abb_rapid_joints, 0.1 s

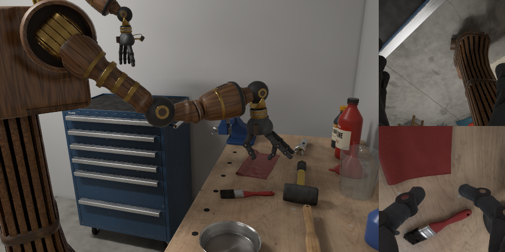R joints 41 16 58 9 -96 42, 673 -414 87, 6 -8 -99, 62 -78 10, 40, tips 0 -30 145, 23 103 129, 0 28 146, -23 103 129. L joints -12 140 121 -49 56 -66, 435 370 377, 0 0 -100, 0 -100 0, 126, tips 0 76 145, 23 -74 147, 0 -74 147, -23 -74 147. Torso joints 891. Camera -17 -1232 534, 42 86 -30, 89 -45 -3
T_ROB_R: MoveAbsJ [41.4,16.5,58.4,8.7,-96.3,42.0], vmax, fine, tool0;
T_ROB_R: g_MoveTo 39.6;
T_ROB_R: Set_thumb [0.0,-29.5,145.1];
T_ROB_R: Set_index [23.0,102.6,129.2];
T_ROB_R: Set_middle [0.0,27.8,146.4];
T_ROB_R: Set_ring [-23.0,102.6,129.2];
T_ROB_L: MoveAbsJ [-11.7,140.2,121.2,-49.4,55.7,-66.2], vmax, fine, tool0;
T_ROB_L: g_MoveTo 126.1;
T_ROB_L: Set_thumb [0.0,75.8,144.9];
T_ROB_L: Set_index [23.0,-74.1,146.5];
T_ROB_L: Set_middle [0.0,-74.1,146.5];
T_ROB_L: Set_ring [-23.0,-74.1,146.5];
Set_torso [890.6];

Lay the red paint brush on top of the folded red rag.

T_ROB_R: MoveAbsJ [39.7,17.5,61.8,9.9,-98.3,42.2], vmax, fine, tool0;
T_ROB_R: g_MoveTo 40.4;
T_ROB_R: Set_thumb [0.0,-29.8,145.2];
T_ROB_R: Set_index [23.0,102.7,129.4];
T_ROB_R: Set_ring [-23.0,102.8,129.4];
T_ROB_L: MoveAbsJ [-11.8,140.2,121.2,-49.4,55.7,-66.3], vmax, fine, tool0;
